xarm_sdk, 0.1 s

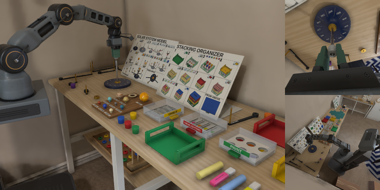R 611 246 948, 0 0 -100, 0 -100 0, 20. Base. Camera 134 -1199 1285, 38 85 -37, 91 -42 -2
arm.set_servo_cartesian([611.0, 246.0, 947.5, 179.9, 0.0, 0.0])
arm.set_gripper_position(183)
base.move(0.0, 0.0, 0.0)

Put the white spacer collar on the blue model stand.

arm.set_servo_cartesian([611.1, 246.1, 943.8, 180.0, 0.0, 0.0])
arm.set_gripper_position(140)
